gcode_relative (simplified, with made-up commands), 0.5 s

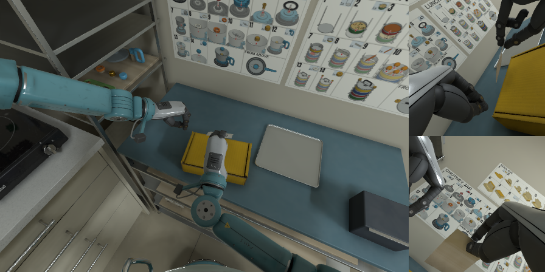R 469 -44 167, 86 -22 -47, 45 -12 88, 0, tips 16 41 123, 17 53 125, 7 45 64. L 540 69 133, 15 -27 -95, -47 83 -31, 0, tips 13 -49 121, 21 -46 124, 5 -50 125. Base. Head 0 52. Camera 117 0 621, 62 0 -79, 0 -100 0

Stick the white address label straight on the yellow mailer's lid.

T1 G91 G1 X-12.6 Y3.5 Z-36.6 A0.0 B0.0 C-0.9 S0.0
T2 G91 G1 X0.0 Y-0.9 Z0.0 A0.3 B0.0 C0.0 S0.0
